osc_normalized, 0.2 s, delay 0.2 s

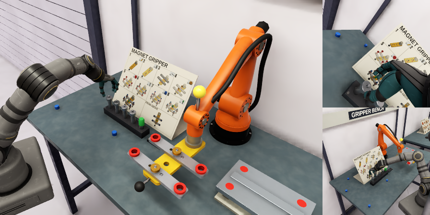R 528 239 123, 1 1 -100, 96 28 1, 46, tips 13 10 105, 18 68 105, 3 68 106. Base. Camera 214 -746 782, 42 69 -60, 86 -51 1

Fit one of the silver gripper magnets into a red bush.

[0.000, -0.003, -0.048, 0.000, 0.000, 0.000, -0.14, 0.000, 0.000, 0.000, 0.000, 0.000, 0.000, 0.000, 0.000, 0.000, 0.000, 0.000, 0.000]
